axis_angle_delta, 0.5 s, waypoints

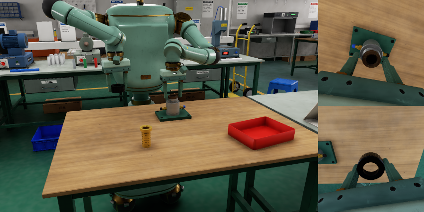R 451 -197 961, 0 0 -100, 14 -99 0, 58. L 452 55 905, 0 0 -100, 0 -100 0, 60. Base. Camera 1519 -322 1243, -91 26 -33, 28 96 -1

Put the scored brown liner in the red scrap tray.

right position: 0.0 0.0 0.0; gripper: 4.8
left position: 0.0 0.0 0.0; gripper: 3.2
base: 0.0 0.0 0.0
